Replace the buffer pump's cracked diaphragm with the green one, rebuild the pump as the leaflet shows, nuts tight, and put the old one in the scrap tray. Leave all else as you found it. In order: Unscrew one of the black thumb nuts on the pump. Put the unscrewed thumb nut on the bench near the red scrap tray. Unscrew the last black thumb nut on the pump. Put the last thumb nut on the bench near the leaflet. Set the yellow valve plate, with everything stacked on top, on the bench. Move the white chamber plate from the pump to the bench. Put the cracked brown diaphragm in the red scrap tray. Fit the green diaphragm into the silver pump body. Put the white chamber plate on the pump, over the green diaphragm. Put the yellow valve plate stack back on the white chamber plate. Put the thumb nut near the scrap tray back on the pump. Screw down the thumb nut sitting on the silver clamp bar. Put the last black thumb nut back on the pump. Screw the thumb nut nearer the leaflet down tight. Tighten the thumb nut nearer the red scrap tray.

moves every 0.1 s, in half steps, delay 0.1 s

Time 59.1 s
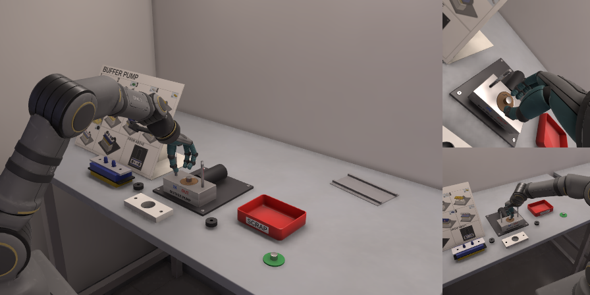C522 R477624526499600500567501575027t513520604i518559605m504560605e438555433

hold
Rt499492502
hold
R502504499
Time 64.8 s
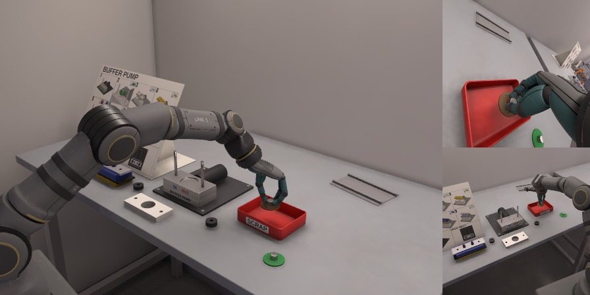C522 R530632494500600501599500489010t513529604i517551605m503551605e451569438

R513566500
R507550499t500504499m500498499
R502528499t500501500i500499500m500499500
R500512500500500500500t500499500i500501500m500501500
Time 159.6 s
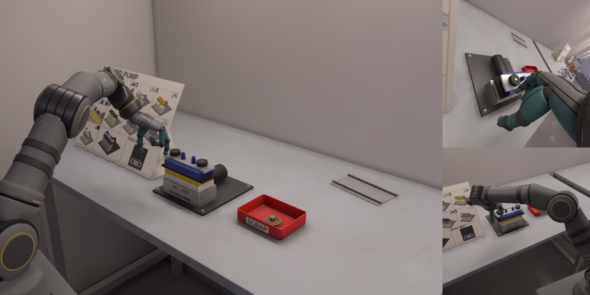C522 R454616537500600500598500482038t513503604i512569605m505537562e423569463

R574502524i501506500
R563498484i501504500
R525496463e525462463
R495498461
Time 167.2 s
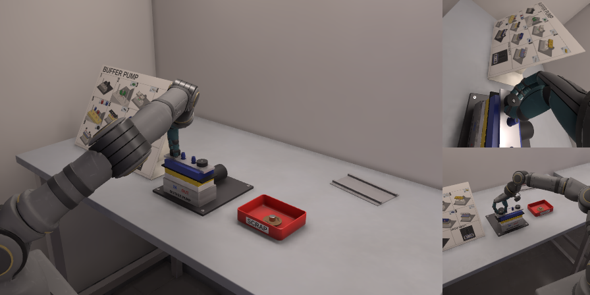C522 R468617535500600501483499599022t512523604i518558605m504557605e455571434

R502498499500544500500t504522492i499486496m500491497e473462488
R502498499500544500500t506525491i499485495m500489496
R502498499500544500500t508527489i498483495m500488496
R502498499500546500500t509529488i498482494
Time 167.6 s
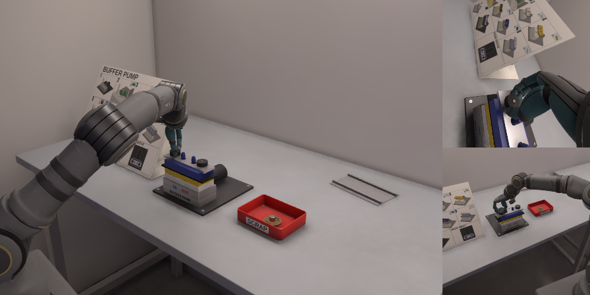C522 R468617535500600500510500599021t508524604i519557605m504557605e450564432

R503498498500546500500
R503498498500544500500t510529488
R503500498500544500500
R503500498500544500500
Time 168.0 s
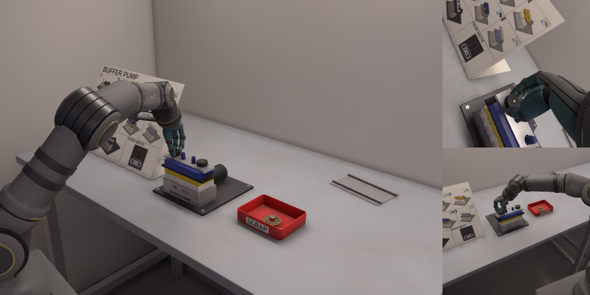C522 R468617535500600501537499593020t508524604i518556605m504557605e442558434

R502498496500546500500t512529488
R502498496497546500500
R504500495497546500500
R504500495498546501500t514529487m500487495
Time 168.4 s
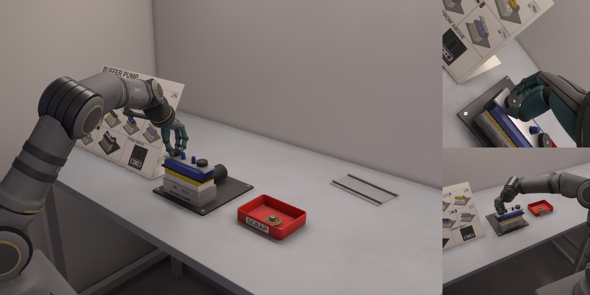C522 R468617535500600500561500579020t507524604i519556605m504558606e435555438

R504498495500546500500
R504498495500546500500
R504498495499538498500t515529487
R502498496499524498500
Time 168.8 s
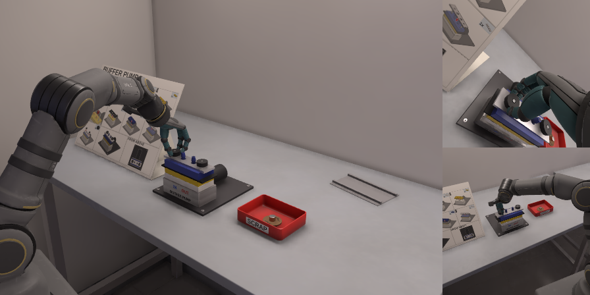C522 R468617535500600501579499561020t507524604i519556605m503557606e431555441

Rt517529487
hold
hold
R502498499500500500500t518530486
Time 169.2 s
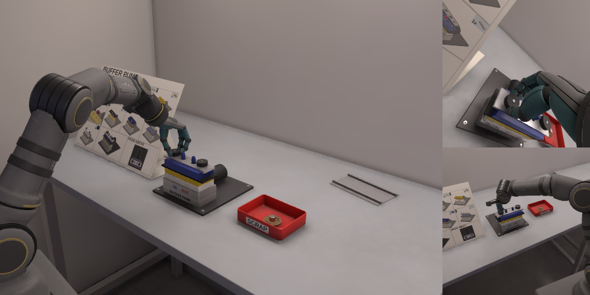C522 R468617535500600501581499558020t508524604i519557605m503557606e431555442

hold
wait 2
Rt513519494i498489497m500492497
Rt502503500i500498500m500499500
Rt500499500i500501500m500501500
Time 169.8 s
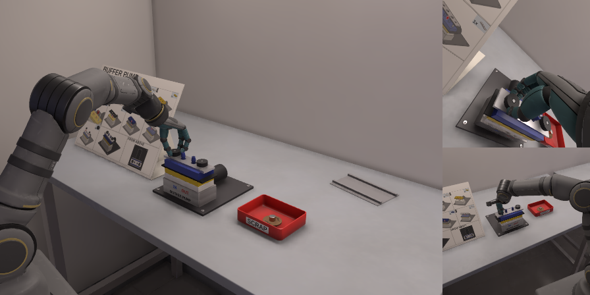C522 R468617535500600501581499559021t508524604i519557605m503557606e431555442

Rt500499500i500502500m500502500
R500500497t501498500i500502500m500502500
Rt501498500i500502500m500503500
Rt503491500i499507500m500506500
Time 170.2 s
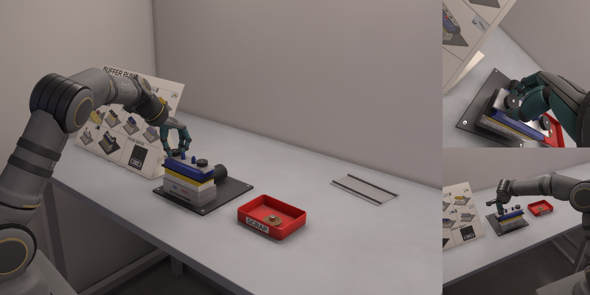C522 R468617535500600501581499558026t507521604i519559605m503560606e431555442

Rt504491500i499510499m500506499
Rt504493500i499507499
Rt503497500i499502500
R502486499t502498500m500501500
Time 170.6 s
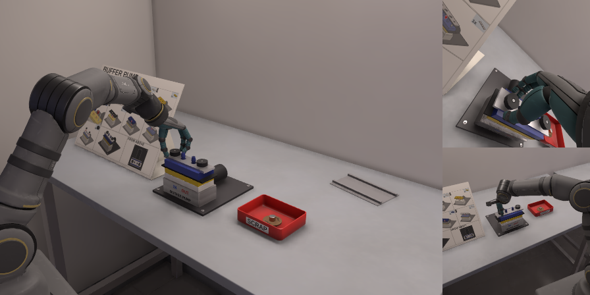C522 R468617535500600501581499558041t511513604i519568605m503566605e431555442

R504452495498494501500
R508418491498484501500
R515394483498468501500
R527390476500454500500
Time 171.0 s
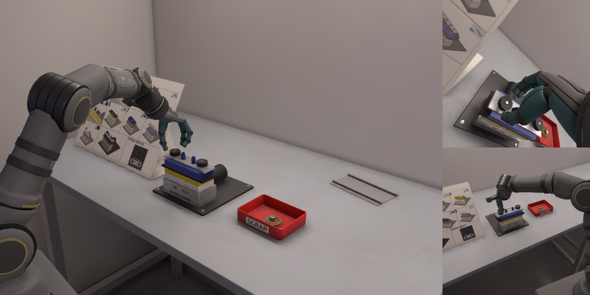C522 R469608534500600500578500563042t512512604i518567605m503566605e430553439

R539392465500442500500
R551408455500436500500
R563438444500436500500
R569480442501436502500e562524459
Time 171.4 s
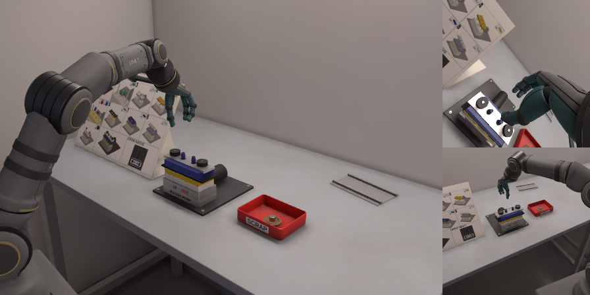C522 R476589528500600500551500586042t512512604i518567605m503566605e435553431

R562532447501436502500e571536458
R551576458500436500500
R534604472500440500500
R519610483500448500500
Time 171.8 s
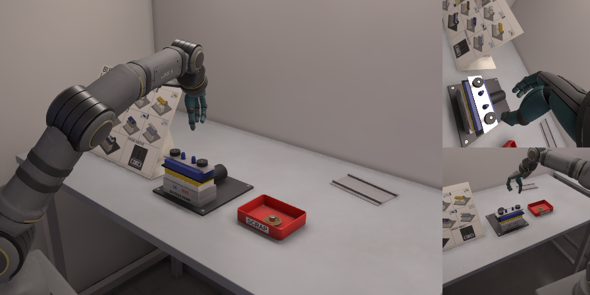C522 R485594519500600501518499598042t512512604i518567605m503566605e445558426

R508600491500460500500
R505582496500474500500
R502560499
R500540500500496500500
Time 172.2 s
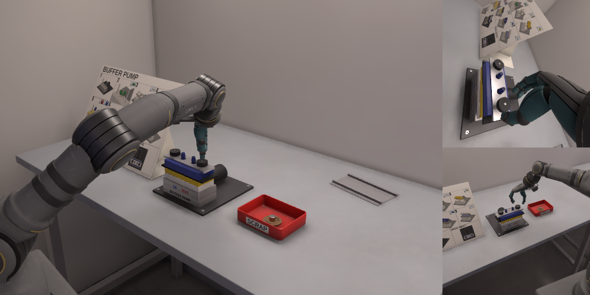C522 R488614517500600501489499599042t512512604i518567605m503566605e455567423

R500520500
hold
hold
hold
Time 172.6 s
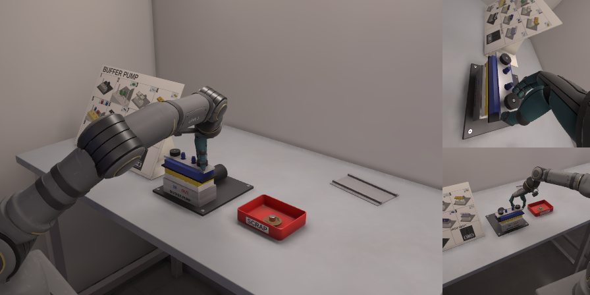C522 R488617517500600501488499599042t512512604i518567605m503566605e455568423

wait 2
Rt501505500i500496500m500496500
Ri500495500m500495500
Ri500495500
Rt500504500i500495500m500495500
Rt500504500i500495500m500495500
Ri500495500m500495500
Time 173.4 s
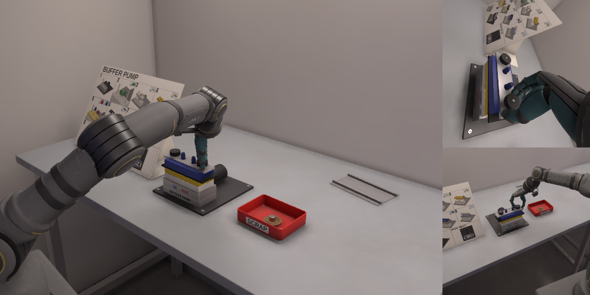C522 R488617517500600501488499599031t513517604i518561605m503560605e455568423

Rt500503500i500499500m500495500
Rt500503500i500501500m501500500
Rt500503501m500501500
Rt500504501
Rt500504500
Rt500504499i500496499m500497499
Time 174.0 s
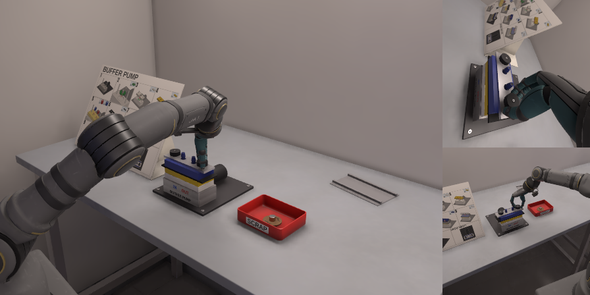C522 R488617517500600501489499599026t513522605i518561606m503559606e455568423

Rt501515495i499488497m501493498
Rt502525490i499481494m501489496
R500498500498506501500t503529487i499480493m501489496
R502498499500520500500i499480494m500488496
R502498499500532500500t502527489i499481494m500489496
R502498499500540500500t501521492i499486496m500491497
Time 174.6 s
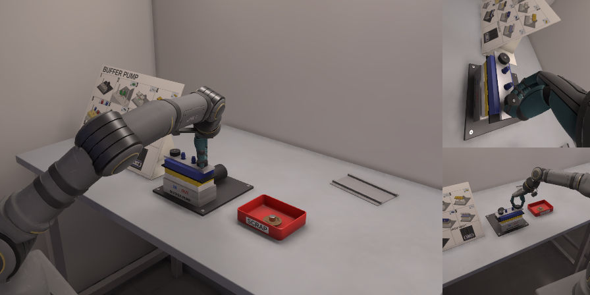C522 R488617517500600500498500600021t513524604i518558605m503557605e453565423

R502498499500544500500t502524491i499484495m501490497
R502498499499546498500t504527489i499482494m501489496
R502498499499546498500t505529487i499481493m500488495
R503500498500544500500
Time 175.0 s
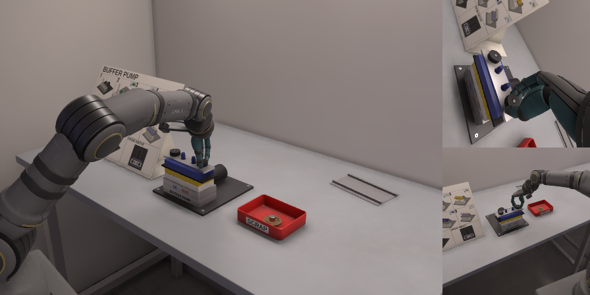C522 R487617517500600500526500597021t511524604i519557605m504558605e446558424

R503500498500544500500
R503500498500544500500
R503498498497546500500
R505498496498546501500
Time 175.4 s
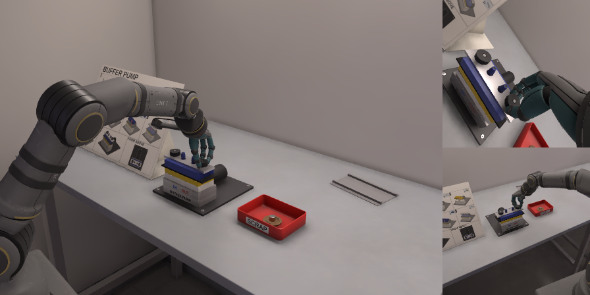C522 R487617518500600500551500586020t510524604i519556605m503558605e438554427

R505500496500546500500t508528488
R504500495500544500500
R504498495499546498500t510529487i497483494m501487495
R504498495497546500500
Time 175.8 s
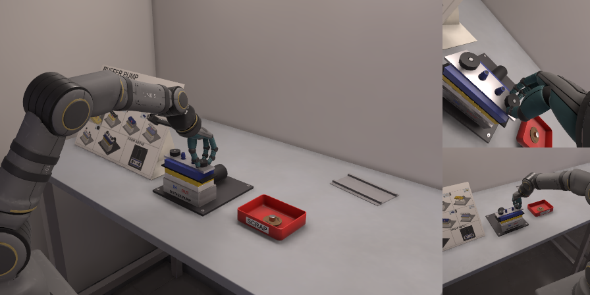C522 R487617518499600500570500572020t508525604i520556605m502558605e434552430

R504498495499546498500
R504498495500546500500
R505498494500540500500t512528487i497482493
R505498494499526498500
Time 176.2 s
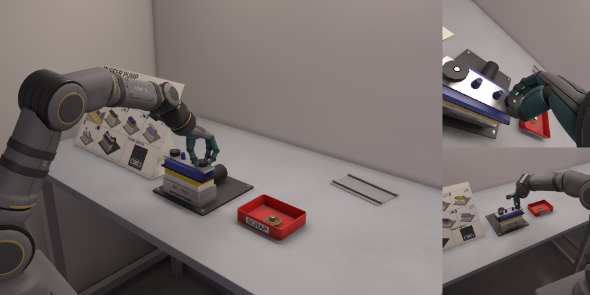C522 R487617518500600501588500548020t508525604i520556605m503558605e429552435

hold
hold
R504498492498504501500t514529487
hold
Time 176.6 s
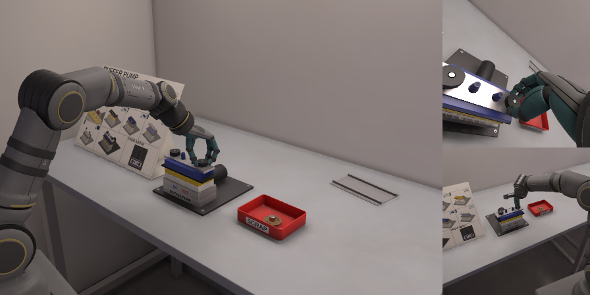C522 R487617518500600501590499544020t509525604i519556605m503558605e429552436

hold
R500498497500500500500
hold
hold
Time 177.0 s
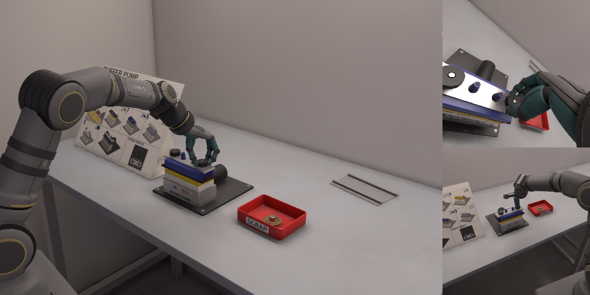C522 R487617518500600501590499544020t511525604i519556605m503558605e429552436

hold
R502498499500500500500
hold
hold
Rt513529486
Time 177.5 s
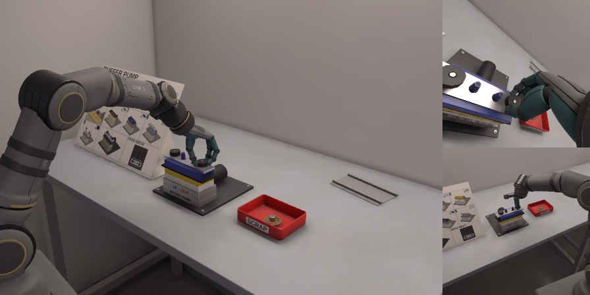C522 R487617518500600501589499545021t513524604i519556605m503559605e429552436

R500498497t511524490i498485495m501489496
Rt504510498i499494499m500496499
Rt499500500i500501500m500501500
Rt499499500i500501500m500501500
Rt500498500i500502500m500501500
Rt500498500i500502500m500501500
Rt500494500i499505500m500504500
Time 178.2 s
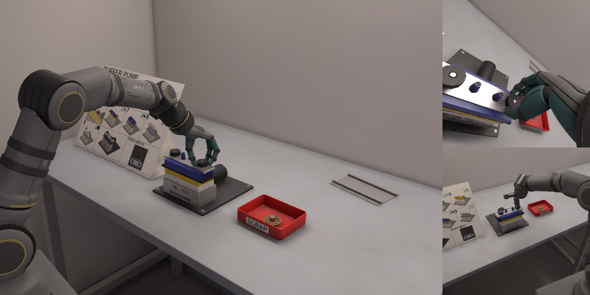C522 R487617518500600501589499545026t511522604i519559605m502561606e429552436

R502500499t501491500i499509500m501508499
Ri498509500m501506500
Ri499504500m501502500
R502496499i499500500
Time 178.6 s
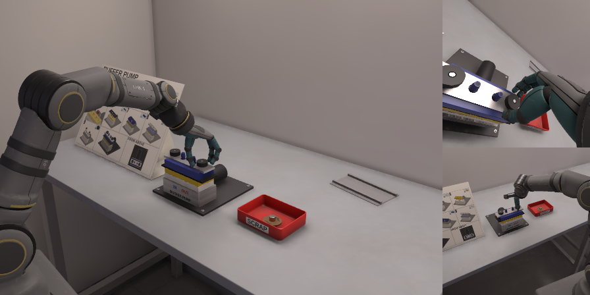C522 R487617518500600501590499545042t512514604i518568605m503568605e429552436

R499470493498504501500t501493500i500504500m500504500
R496440485t501490500i500508500m500509500
R482416473
R467410464
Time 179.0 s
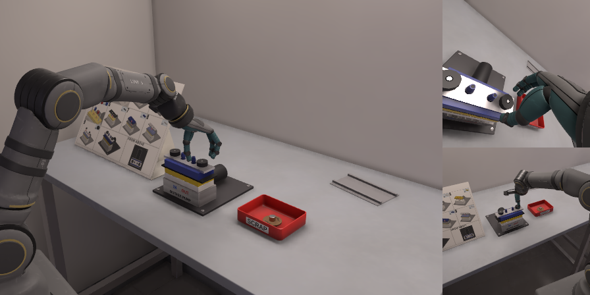C522 R486609516500600500590500543056t513506604i518574605m503574606e427550434

R458420459502498499500
R461436459
R474462472500498500500
R487482487
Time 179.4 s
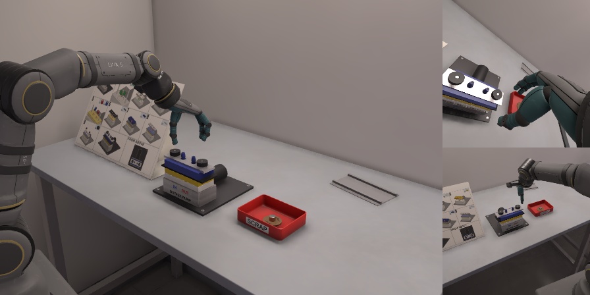C522 R479596509501600501590499544059t513504604i518575605m503576606e418545426

hold
hold
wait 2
R504500499
hold
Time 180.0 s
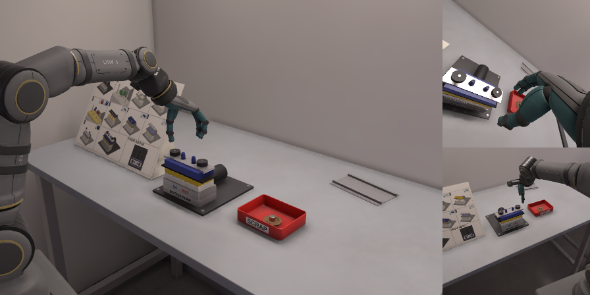C522 R478596509500600501590499544059t513504604i518575605m503576606e417545426

hold
hold
hold
hold
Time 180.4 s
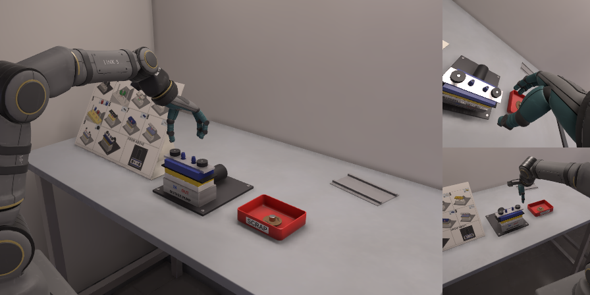C522 R479596509500600501590499544059t513504604i518575605m503576606e417545426

hold
hold
hold
hold
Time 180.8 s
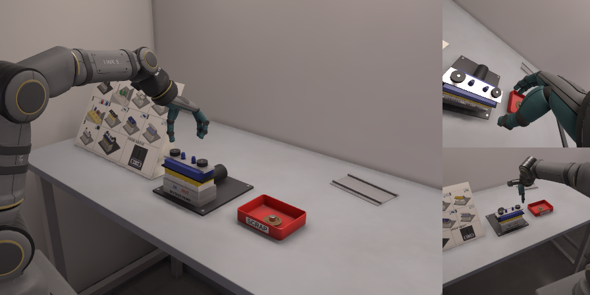C522 R479596509500600501590499544059t513504604i518575605m503576606e417545426

done
